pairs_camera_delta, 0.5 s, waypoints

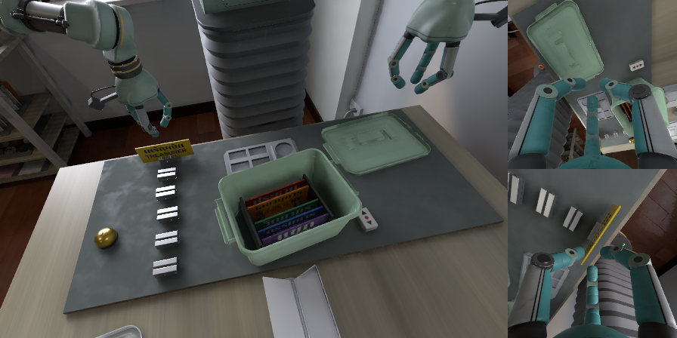R -254 -110 648, 7 64 76, -18 -74 65, 28, tips 0 -22 146, 19 11 147, -19 11 146. L 314 -173 498, 7 64 76, 35 70 -62, 23, tips 0 20 146, 17 -10 146, -17 -10 146. Base. Camera 554, -7 -64 -76

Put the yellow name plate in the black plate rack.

R: position x=-2 y=+38 z=+55 rotation rx=+0.4 ry=+0.1 rz=+0.2 grip=-1 thumb thumb_x=+0 thumb_y=+0 thumb_z=+0 index index_x=+0 index_y=+0 index_z=+0 middle middle_x=+0 middle_y=+0 middle_z=+0 | L: position x=+0 y=+1 z=+0 thumb thumb_x=+0 thumb_y=+0 thumb_z=-1 index index_x=+0 index_y=+0 index_z=+0 middle middle_x=+0 middle_y=+0 middle_z=+0 | base forward=+0 left=+0 turn_left=+0.0
